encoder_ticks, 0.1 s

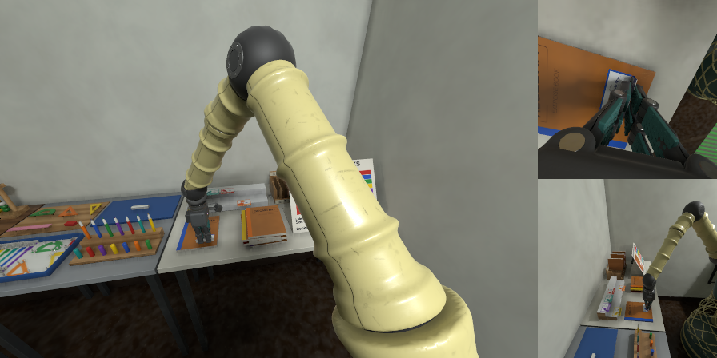R joints 135 0 14 99 -14 -40 131, 755 -92 31, -4 1 -100, -94 33 4, 5. Torso joints 490. Base. Head -29 28. Camera 131 -44 607, 77 -43 -47, -48 -88 0
3583,2051,2212,3176,1884,1596,3540,5,490,0,0,2048,1719,2367

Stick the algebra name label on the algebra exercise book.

3602,2042,2205,3181,1883,1601,3543,45,490,0,0,2048,1719,2368
